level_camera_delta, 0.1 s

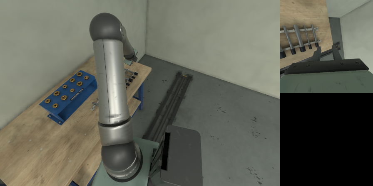R -55 620 777, 8 78 62, 49 -57 66, 37. Base. Camera 827, 0 80 60, 100 0 0

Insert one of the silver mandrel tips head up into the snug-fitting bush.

R499507498508486490500 B500500500
